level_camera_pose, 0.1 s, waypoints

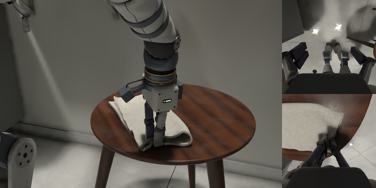R 28 382 614, -4 99 11, 32 11 -94, 7. L -421 221 1003, 0 100 0, 94 0 -34, 120. Camera 874, -1 41 91, 100 2 0
R507595404496599511532511406007 L395555501500600500594500466120

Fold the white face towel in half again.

R507596404496599511532512406008
